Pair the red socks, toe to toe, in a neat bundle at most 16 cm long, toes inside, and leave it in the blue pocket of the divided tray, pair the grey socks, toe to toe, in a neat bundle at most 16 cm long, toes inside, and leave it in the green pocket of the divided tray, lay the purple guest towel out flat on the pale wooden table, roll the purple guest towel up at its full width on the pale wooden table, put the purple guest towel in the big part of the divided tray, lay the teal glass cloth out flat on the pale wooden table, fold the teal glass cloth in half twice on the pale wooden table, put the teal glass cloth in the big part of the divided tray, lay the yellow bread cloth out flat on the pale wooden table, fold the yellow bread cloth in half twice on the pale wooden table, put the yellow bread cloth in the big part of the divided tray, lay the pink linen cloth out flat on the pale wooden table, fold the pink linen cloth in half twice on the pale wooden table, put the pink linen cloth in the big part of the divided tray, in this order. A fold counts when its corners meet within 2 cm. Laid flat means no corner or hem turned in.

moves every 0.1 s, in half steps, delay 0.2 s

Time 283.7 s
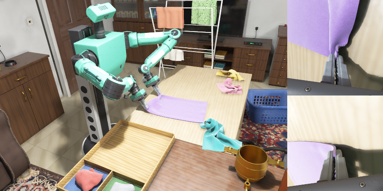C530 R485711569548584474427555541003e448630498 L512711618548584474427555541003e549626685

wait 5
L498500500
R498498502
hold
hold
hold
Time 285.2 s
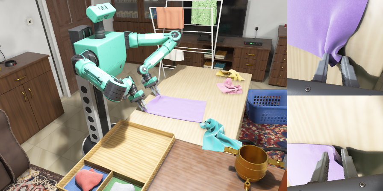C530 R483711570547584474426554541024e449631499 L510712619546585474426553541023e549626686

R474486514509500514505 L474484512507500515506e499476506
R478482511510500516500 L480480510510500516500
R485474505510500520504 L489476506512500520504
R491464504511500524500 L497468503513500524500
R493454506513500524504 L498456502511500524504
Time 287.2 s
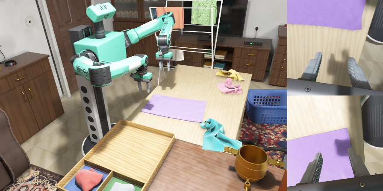C530 R487674567504600498413504548049e434605492 L529662625502600497413503549049e540595718

R518478488503500503500 L548454504
R507488492 L525476503
R500494498500500500504 L506490501500500500504
hold
hold
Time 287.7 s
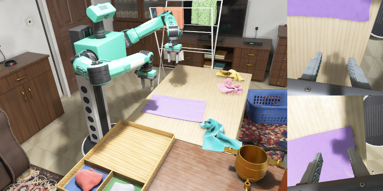C530 R491669564500600500412500548049e433604492 L540652627499600500413500549049e539594719

R500500500500500500497 L498498500500500500497
hold
hold
R496498501
hold
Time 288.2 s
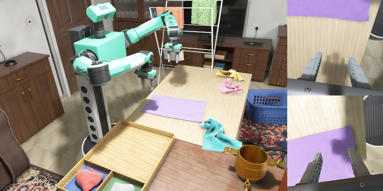C530 R491670564500600500412500548050e434604492 L540652627499600500413499549050e539594719

hold
hold
R495506503 L480516494500498498503
R492516510500498500503e507502505 L461536488500498498497e506502480
R491528514500496500500 L441556482500498500500e512504469
R490534519500496500493 L428566479500496500500e516510460
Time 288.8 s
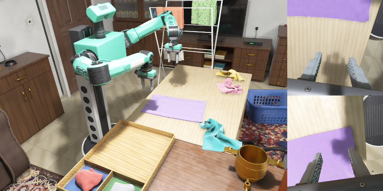C530 R490670565500600500412500548050e434604492 L538654626500600500412500548051e540594718

R488540521500496500500 L421574476500496500500e518516451
R486542521 L421574476500496500497e519520445
R488542519500496498500 L430570478500496500500e517520443
R487542517500496500496 L439566482500496500500e517522445
R489544517500496500500 L446568485e515528448
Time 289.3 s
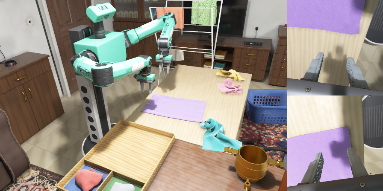C530 R488680570500600500411500545046e438608494 L520673620500600500411500545044e544597706

R493544516500496500500 L452568484498496500496e515530446
R493548514500496500500 L458568484
R494544511500496498497 L465562487500496500500
R494548509 L472562494500496500500
R495548505500496500500 L481562496500496500500
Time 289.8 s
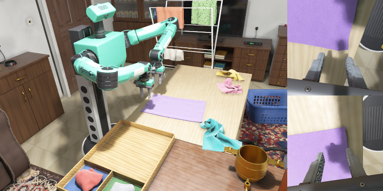C530 R486692574500600500409500542039e443615496 L508690616500600500409500542040e547605692

R497550505 L490560500
R497550503 L495558505500500500497e503534485
R496552501 L497554505
R496552499500500500503e507530503 L495548505
R496542499 L497536503
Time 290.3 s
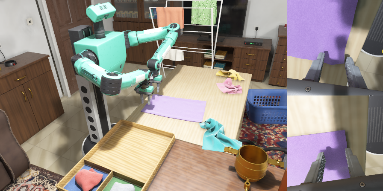C530 R486706575500600500408500540039e445624496 L504707615500600500409500541037e549615686

R496530501500500498496 L498526502
R496516501 L498514502
hold
hold
hold
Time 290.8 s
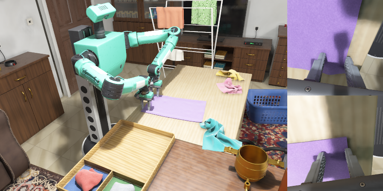C530 R485714574501600500408501540038e446628497 L504714616500600500409500541037e549619685

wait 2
R498500500 L498500500
R498502500 L498502500
R498504500 L498504500
R498504500 L498504500
R498504500 L498504500
R498504502 L498504500
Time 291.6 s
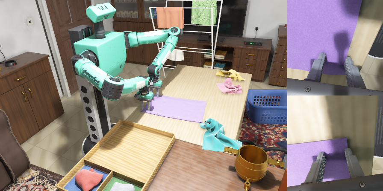C530 R485715574501600500408501540038e446628497 L504715616500600500409500541037e549619685

R498504502 L498506502
R498504500
R498504500 L500504500
L500504500
R500504500500500500490 L500504500500498500491
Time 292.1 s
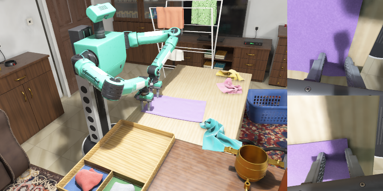C530 R485716574501600500408501540038e446629497 L504716616500600500409500541037e549620685

R502504500500500502490 L502504500
R503504497500500502492 L504504499500500500496
R503504497 L506504499
R505504497500500498490 L506502499500500500494
R505504497500500500496 L506502499
